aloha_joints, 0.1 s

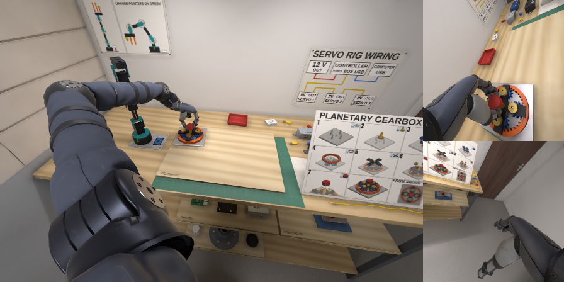R joints 38 123 -29 123 107 -51 18, 388 -434 268, 0 0 -100, 100 0 0, 96, tips 15 -12 123, 21 106 124, 4 106 125, -13 107 122, -28 104 102. L joints 23 99 -45 74 130 -41 -42, 437 663 77, 0 0 -100, -100 8 0, 23, tips 15 -27 124, 25 -65 126, 6 -66 125, -11 -43 56, -22 -42 51. Torso joints 585. Base. Head 52 40. Camera 103 67 547, 47 60 -64, 79 -62 0
[0.401, 1.722, -0.782, 1.296, 2.264, -0.712, -0.740, 0.24, 0.015, -0.027, 0.124, 0.025, -0.065, 0.126, 0.006, -0.066, 0.125, -0.011, -0.043, 0.056, -0.022, -0.042, 0.051, 0.667, 2.138, -0.507, 2.154, 1.873, -0.899, 0.321, 1.00, 0.015, -0.012, 0.123, 0.021, 0.106, 0.124, 0.004, 0.106, 0.125, -0.013, 0.107, 0.122, -0.028, 0.104, 0.102, 0.585, 0.000, 0.000, 0.000, 0.905, 0.696]

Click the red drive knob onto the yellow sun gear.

[0.402, 1.728, -0.774, 1.301, 2.257, -0.719, -0.730, 0.09, 0.017, -0.047, 0.118, 0.022, -0.054, 0.122, 0.006, -0.056, 0.122, -0.011, -0.043, 0.056, -0.021, -0.041, 0.051, 0.669, 2.139, -0.510, 2.154, 1.875, -0.898, 0.318, 1.00, 0.015, -0.012, 0.123, 0.021, 0.106, 0.124, 0.004, 0.106, 0.125, -0.013, 0.107, 0.122, -0.028, 0.104, 0.102, 0.585, 0.000, 0.000, 0.000, 0.905, 0.696]
